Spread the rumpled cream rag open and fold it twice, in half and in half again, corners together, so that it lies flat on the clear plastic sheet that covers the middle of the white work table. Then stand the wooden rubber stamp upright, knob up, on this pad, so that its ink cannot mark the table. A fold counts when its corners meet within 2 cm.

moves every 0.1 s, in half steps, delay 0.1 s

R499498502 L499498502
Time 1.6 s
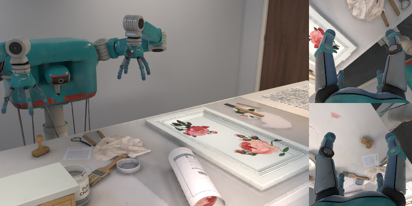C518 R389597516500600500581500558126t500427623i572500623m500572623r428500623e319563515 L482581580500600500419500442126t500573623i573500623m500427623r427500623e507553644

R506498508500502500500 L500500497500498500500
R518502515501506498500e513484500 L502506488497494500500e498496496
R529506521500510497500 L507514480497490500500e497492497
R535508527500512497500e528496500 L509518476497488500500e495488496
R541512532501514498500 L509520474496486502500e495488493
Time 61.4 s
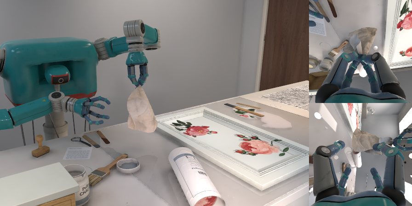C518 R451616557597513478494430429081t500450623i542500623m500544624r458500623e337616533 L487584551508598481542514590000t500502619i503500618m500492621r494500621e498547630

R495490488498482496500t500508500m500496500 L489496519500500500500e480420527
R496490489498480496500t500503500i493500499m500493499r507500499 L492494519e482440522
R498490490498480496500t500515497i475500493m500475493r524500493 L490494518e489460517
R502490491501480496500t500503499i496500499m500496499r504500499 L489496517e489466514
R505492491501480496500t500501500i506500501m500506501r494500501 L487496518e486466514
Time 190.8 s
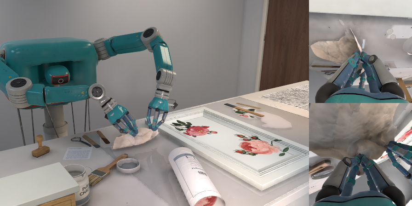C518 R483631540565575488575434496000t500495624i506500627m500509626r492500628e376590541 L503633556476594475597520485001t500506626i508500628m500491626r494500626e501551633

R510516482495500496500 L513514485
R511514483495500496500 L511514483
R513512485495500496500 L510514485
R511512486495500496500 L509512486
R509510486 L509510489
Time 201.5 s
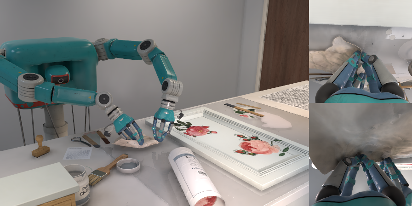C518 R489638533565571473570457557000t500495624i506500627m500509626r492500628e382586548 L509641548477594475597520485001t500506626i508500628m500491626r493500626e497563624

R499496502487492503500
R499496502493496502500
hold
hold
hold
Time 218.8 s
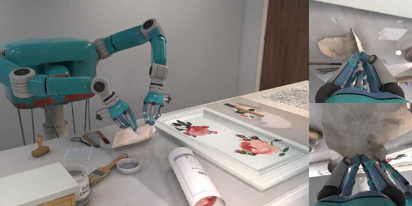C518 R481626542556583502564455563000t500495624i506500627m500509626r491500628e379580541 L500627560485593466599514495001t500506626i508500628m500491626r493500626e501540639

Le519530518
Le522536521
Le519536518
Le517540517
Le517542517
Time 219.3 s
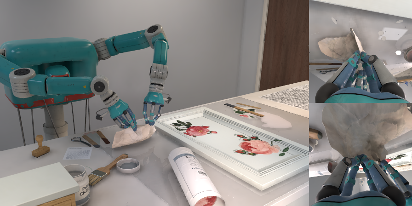C518 R481627542556583502564455563000t500495624i506500627m500509626r491500628e379580541 L500627560485593466599514495001t500506626i508500628m500491626r493500626e505547643

Le514542514
Le513544516
Le511546515
Le508544512
Le508548509
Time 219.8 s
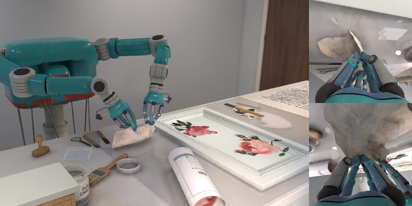C518 R481626542556583502564455563000t500495624i506500627m500509626r491500628e379580542 L500627560485593466599514495001t500506626i508500628m500491626r493500626e509559648

Re500498500 Le505550509
Le502550507
Le500552503
Le497552503
Le496552502
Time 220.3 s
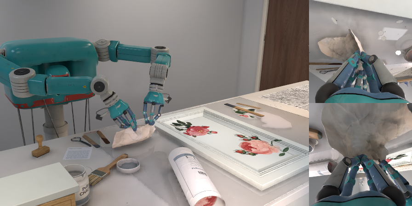C518 R481627542556583502564455563000t500496624i506500627m500509626r491500628e379580541 L500627560485593466599514495001t500506626i508500628m500491626r493500626e510572650

R496496502 L496496505498498496500
R491498505500498500500 L491500508497498495500
R489496507 L488496508495498496500
R490498509500498500500 L485500508495498496500
R488500508500498500500 L485500511495496493500
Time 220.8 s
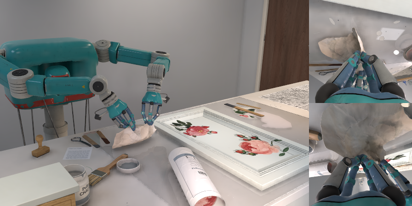C518 R480626543556583502563455564000t500496624i506500627m500509626r491500628e378581540 L498627561488592464599511496001t500506626i508500628m500491626r493500626e510579652

R488500508498496499500 L484502513494496492500
R487500510 L481502513494496492500
R487502510498498499500 L483502514495496491500
R487502510498496499500e489498488 L484502513495496491500
R485502511 L483504512492496491500
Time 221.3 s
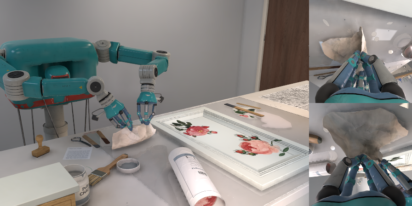C518 R477628545557582503561456566000t500496624i506500627m500509626r491500628e374582537 L494629564497591459600503500001t500506626i508500628m500491626r493500626e511579656

R485502511501496498500 L483506514492496491500
R485504511 L483506514492496491500
R485504511498498499500 L483506514492496491500
R487506510497498497500 L483508514492496491500
R487506510495498496500 L483510514491496490500
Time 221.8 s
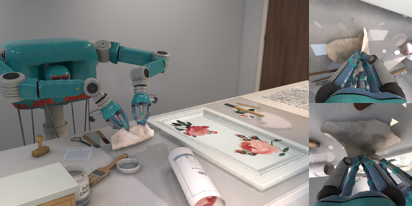C518 R473629548558581504558455568000t500496624i506500627m500509626r491500628e371583534 L490631567507587452600494504001t500506626i508500628m500491626r493500626e512580660

R487506510 L484508513491498490500
R490506509497500497500 L487508513491498490500
R490508509497500497500 L488508511491498490500
R490508509497498497500 L487508510492498491500
R490506509497498497500 L488506508494498492500
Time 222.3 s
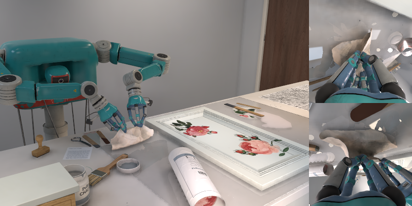C518 R470632550560580502557456569000t500496624i506500627m500509626r491500628e368585532 L487634570516582445599485507001t500506626i508500628m500491626r493500626e511584663

R491506508497500497500 L488506508494498492500
R492506506497500497500 L489508507492498494500
R493504505 L492506506494498495500
R495502503498500499500 L492504506495498496500
hold
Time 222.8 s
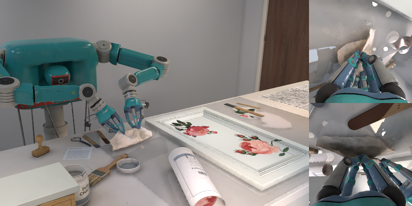C518 R468635551562579500555456571000t500496624i506500627m500509626r491500628e366587531 L484637572522577440597480510001t500506626i508500628m500491626r493500626e511588664

hold
R499496502 L499496502
hold
hold
hold
hold
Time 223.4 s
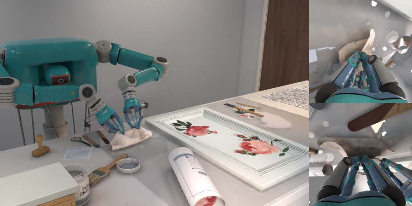C518 R468635551562579500555456571000t500496624i506500627m500509626r491500628e366587531 L484637572523577440597479510001t500506626i508500628m500491626r493500626e510589664

hold
hold
hold
hold
hold
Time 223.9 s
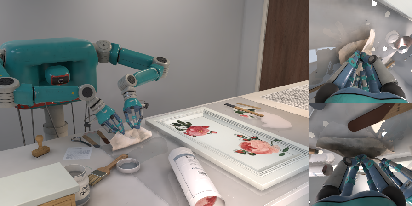C518 R468635551562579500555456571000t500496624i506500627m500509626r491500628e366587531 L484637572523577440597479510001t500506626i508500628m500491626r493500626e510589664

hold
hold
hold
hold
hold
hold
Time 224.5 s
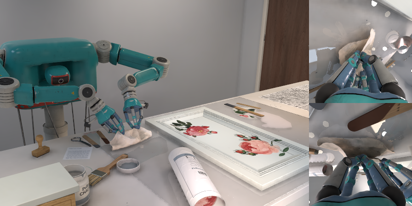C518 R468635551562579500555456571000t500496624i506500627m500509626r491500628e366587531 L484637572523577440597479510001t500506626i508500628m500491626r493500626e510589664

hold
hold
hold
hold
hold
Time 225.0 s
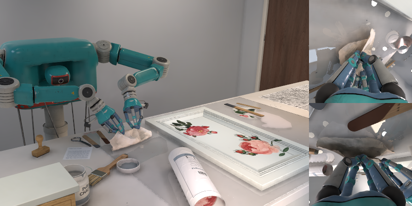C518 R468635551562579500555456571000t500496624i506500627m500510626r491500628e366587531 L484637572523577440597479510001t500506626i508500628m500491626r493500626e510589664

hold
hold
hold
hold
hold
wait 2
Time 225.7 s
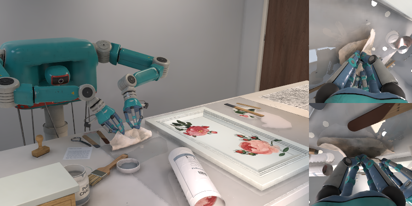C518 R468635551562579500555456571000t500496624i506500627m500510626r491500628e366587531 L484637572523577440597479510001t500506626i508500628m500491626r493500626e510589664

hold
hold
hold
hold
hold
hold
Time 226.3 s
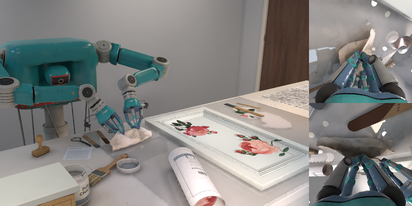C518 R468635551562579500555456571000t500496624i506500627m500510626r491500628e366587531 L484637572523577440597479510001t500506626i508500628m500491626r493500626e510589664

Ri482500491
hold
hold
hold
hold
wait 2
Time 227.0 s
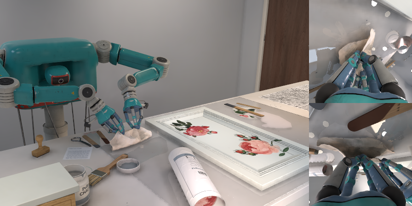C518 R468635551562579500555456571001t500496624i506500628m500510626r491500628e366587531 L484637572523577440597479510001t500506626i508500628m500491626r493500626e510589664

hold
hold
hold
hold
hold
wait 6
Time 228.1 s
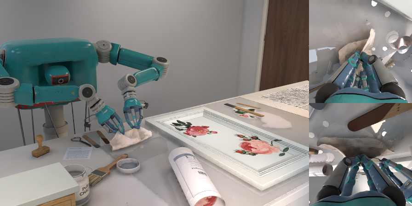C518 R468635551562579500555456571001t500496624i506500628m500510626r491500628e366587531 L484637572523577440597479510001t500506626i508500628m500491626r493500626e510589664

hold
hold
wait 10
R499496502497496500500
R499496502496492499500 L499498504498500499500
R497496500493492499500
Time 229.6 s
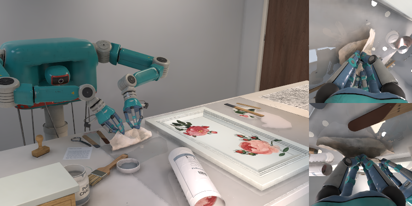C518 R468635552562579501554457572000t500496624i506500628m500510626r491500628e366587531 L484637572523576440597479510001t500506626i508500628m500491626r493500626e510589664

R497498500492490501500 L497498503498500499500
R499498502490488500500 L496500502497500497500
R500498500490486500500 L495500503
R498496499490486500500 L496500505498500499500
R497498500487486500500 L496500505497500497500
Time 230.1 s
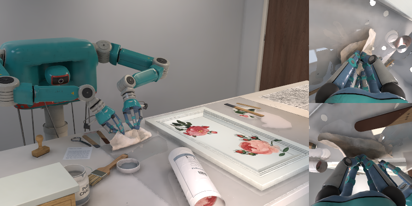C518 R468635551562579501545464581001t500496624i506500628m500510626r491500628e366586531 L483638572524575438597478511001t500506626i508500628m500491626r493500626e510591665

R497498500487486500500
R497496500488484498500 L497498503497500497500
R497496500490486500500 L497498503
R497498500489486501500 L496500502498502499500
R499498502490488500500 L497500503497502497500
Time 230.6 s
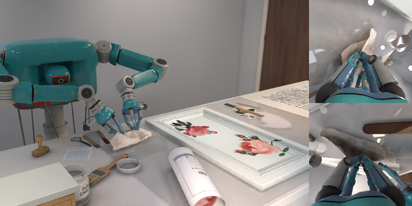C518 R468636551562578501533473590001t500496624i506500628m500510626r491500628e365584530 L483639573525573437597476511001t500506626i508500628m500491626r493500626e510592666

R497498500491490498500 L496500505
R497498500493490499500
R498498499494492501500
hold
L499496502498500499500
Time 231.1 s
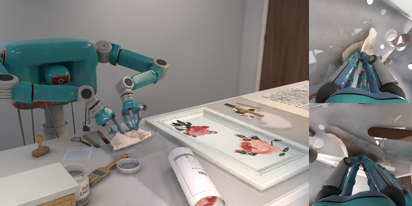C518 R467636550562578501525479595001t500496624i506500628m500510626r491500628e365583530 L482639573525572436596476510001t500506626i508500628m500491626r493500626e510593667

hold
hold
hold
hold
hold
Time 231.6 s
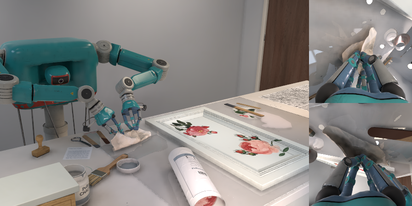C518 R467636551562578501525479595001t500496624i506500628m500510626r491500628e365583530 L482639573526572435596475511001t500506626i508500628m500491626r493500626e510593667

hold
hold
hold
hold
hold
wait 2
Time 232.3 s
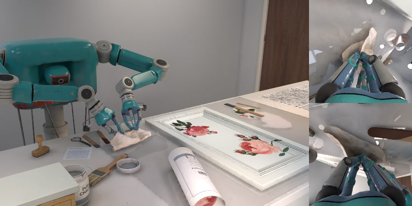C518 R467636551562578501525479595001t500496624i506500628m500510626r491500628e365583530 L482639573526572435596475511001t500506626i508500628m500491626r493500626e510593667

hold
hold
hold
hold
hold
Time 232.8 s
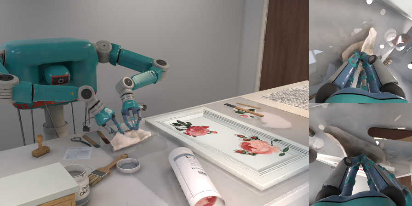C518 R467636551562578501525479595001t500496624i506500628m500510626r491500628e365583530 L482639573526572435596475511001t500506626i508500628m500491626r493500626e510593667

hold
hold
hold
hold
hold
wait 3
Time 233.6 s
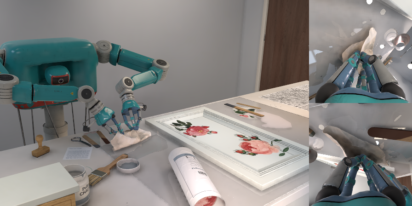C518 R467636551562578501525479595001t500496624i506500628m500510626r491500628e365583530 L482639573526572435596475511001t500506625i508500628m500491626r493500626e510593667

hold
hold
hold
hold
hold
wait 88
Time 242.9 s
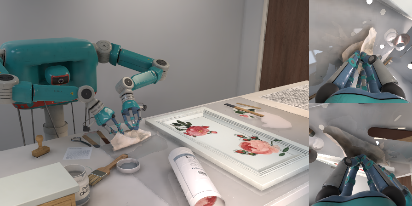C518 R467636551562578501525479595001t500496624i506500628m500510626r491500628e365583530 L482639573526572435596475511001t500506625i508500628m500491626r494500626e510593667

hold
hold
hold
hold
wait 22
L499498502
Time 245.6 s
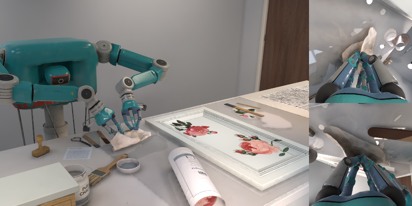C518 R467636551562578501525479595001t500496624i506500628m500510626r491500628e365583530 L482639573526572435596475511001t500506625i508500628m500491626r494500626e510593667

R499498502
R500500500 L497498503
R502502501 L497498503
R502504501 L499500504
R500504500 L499500504
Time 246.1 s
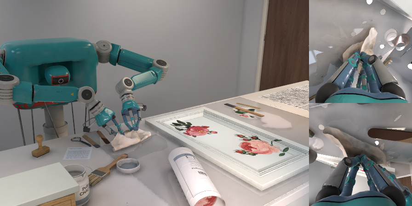C518 R468637551562578501525479595001t500496624i506500628m500510626r491500628e366584530 L482640573526572435596475511001t500506625i508500628m500491626r494500626e510593667

R500502500 L497498503
R500502500 L497498503
R502502501 L497498503
R502502501 L497498503
L497498503
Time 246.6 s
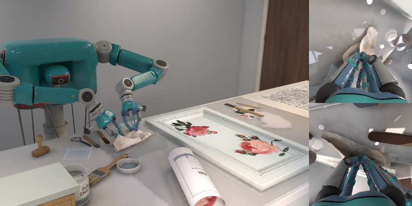C518 R468639550562578501525479595001t500496624i506500628m500510626r491500628e366585531 L482640574526572435596475511001t500506625i508500628m500491626r494500626e509594667

R499500502 L497498503
hold
hold
hold
hold
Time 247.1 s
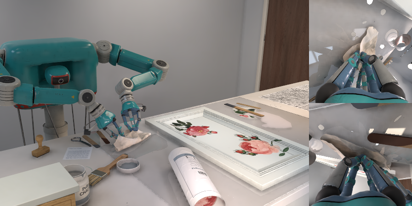C518 R468640550562578501525479595001t500496624i506500628m500510626r491500628e366585531 L482641574526572435596475511001t500506625i508500628m500491626r494500626e509594667

hold
hold
hold
hold
hold
hold
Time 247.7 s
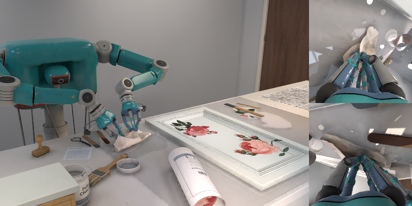C518 R468640550562578501525479595001t500496624i506500628m500510626r491500628e366585531 L482641574526572435596475511001t500506625i508500628m500491626r494500626e509594667

hold
hold
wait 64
L499494502500498500500
R499494502497498500500 L496492502500496500500
R499492502 L496490502500496500500
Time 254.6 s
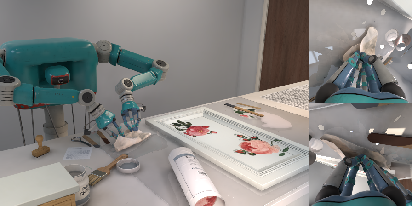C518 R468640550562578501525479595001t500496624i506500628m500510626r491500628e366585531 L482641574526572435596475511001t500506625i508500628m500491626r493500626e509594667

R499492502 L497488503500496500500
R499492502 L497488503501496498500
R497492503 L497490503501494498500
R497492503500498500500 L497492503501494498500
L497492503501494498500
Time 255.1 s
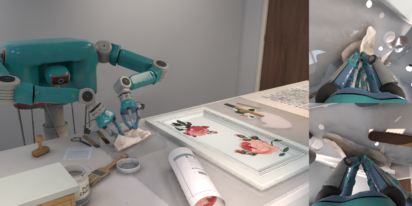C518 R468639550562578500524480595001t500496624i506500628m500510626r491500628e366585531 L481639575529572437595475515001t500506625i508500628m500491626r494500626e509594666

R497494503 L496494505500496500500
R496496505497498500500 L495496506
L495496506500498500500e500494500
R497496503 L495496506
R496496505 L496496505
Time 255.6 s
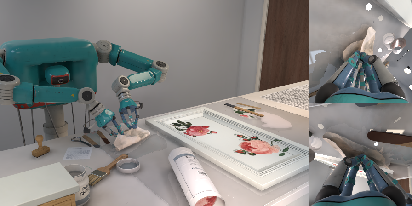C518 R468638551562579501523481596001t500496624i506500628m500510626r491500628e366584531 L481638576531572439595474518001t500506625i508500628m500491626r494500626e509594665

L495498506499500502500
R497496503 L495496506
R497496503498498499500 L495496503
L496494502500498500500
R499496502500500500500
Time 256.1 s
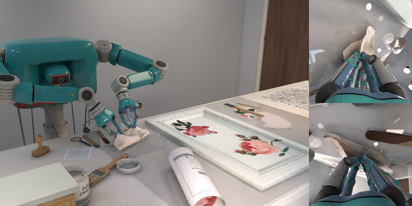C518 R467638552562578501522482596001t500496624i506500628m500510626r491500628e366584531 L479638577531572438595475519001t500506625i508500628m500491626r494500626e509595665

hold
hold
hold
hold
hold
